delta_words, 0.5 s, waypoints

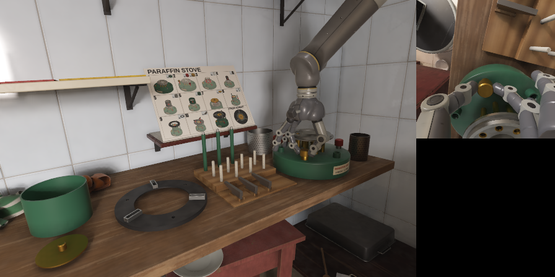R 311 253 743, 1 100 0, -63 0 77, 26, tips 0 -26 176, 30 94 176, 0 23 178, -30 95 176. Base. Camera 355, -2 25 97, 100 6 0

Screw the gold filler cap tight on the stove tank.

R right 0 cw 1 open 6t500496500i500500500m500504500r500500500 B500500500
